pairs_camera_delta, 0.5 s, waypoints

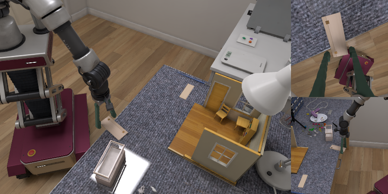R -173 100 900, -2 68 73, -70 52 -49, 68. Camera 746, 4 -67 -74

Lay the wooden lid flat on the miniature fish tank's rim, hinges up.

position x=+0 y=+0 z=+0 rotation rx=+0.0 ry=+0.0 rz=-0.1 grip=-20
